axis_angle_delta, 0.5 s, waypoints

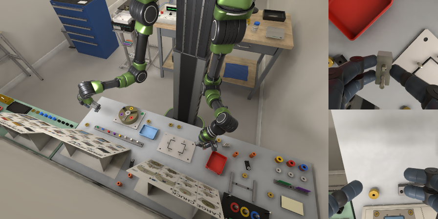R 521 -440 949, -1 0 -100, -17 98 0, 50, tips 0 -34 131, 12 33 132, -12 33 132. L 401 324 960, 0 0 -100, 66 -75 0, 15, tips 0 16 145, 12 -15 147, -12 -15 147. Base. Camera 798 337 1808, -48 -32 -81, -50 86 -4

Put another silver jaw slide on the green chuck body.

right position: 0.0 0.0 0.0; gripper: 5.0; thumb: 0.0 0.0 0.0; index: 0.0 0.0 0.0; middle: 0.0 0.1 0.0
left position: 4.5 -17.0 0.1; rotation: -0.01 0.01 -1.00 36.6; gripper: 0.0; thumb: 0.0 -1.4 -0.5; index: 0.0 1.1 -0.4; middle: 0.0 1.1 -0.4
base: 0.0 0.0 0.0
